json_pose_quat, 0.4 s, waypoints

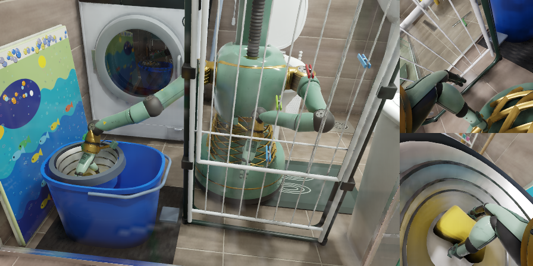R 362 -530 181, 1 20 -98, 86 -50 -10, 70, tips 13 -2 104, 18 81 105, 3 81 105. L 222 0 229, -35 -6 -93, -94 8 35, 81, tips 13 10 103, 18 -89 104, 3 -89 105. Camera 1219 -108 895, -88 -5 -48, -9 99 5
{"right": {"position": [0.362, -0.530, 0.181], "rotation": [0.086, -0.865, -0.491, -0.052], "gripper": 0.070, "thumb": [0.013, -0.002, 0.104], "index": [0.018, 0.081, 0.105], "middle": [0.003, 0.081, 0.105]}, "left": {"position": [0.222, 0.000, 0.229], "rotation": [0.152, 0.672, -0.718, -0.099], "gripper": 0.081, "thumb": [0.013, 0.010, 0.103], "index": [0.018, -0.089, 0.104], "middle": [0.003, -0.089, 0.105]}}

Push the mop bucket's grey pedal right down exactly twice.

{"right": {"position": [0.356, -0.539, 0.257], "rotation": [0.071, -0.858, -0.505, -0.070], "thumb": [0.013, -0.003, 0.104], "middle": [0.004, 0.081, 0.105]}, "left": {"position": [0.222, 0.000, 0.230]}}
